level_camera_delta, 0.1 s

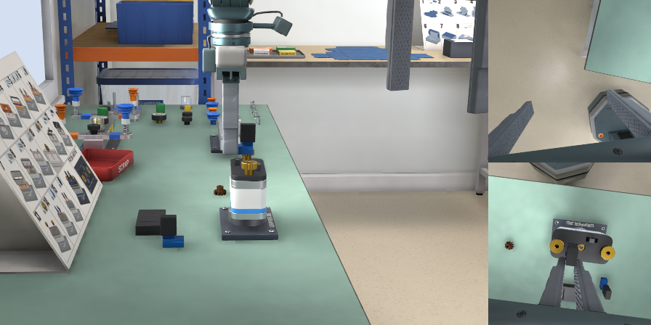R -20 304 1263, 0 100 0, 3 0 -100, 16. L 200 132 804, 0 100 0, -40 0 92, 128. Base. Camera 439, 0 26 97, 100 -1 0

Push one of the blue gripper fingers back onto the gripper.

R501505500500500500494 L500500500500500500500 B500500500
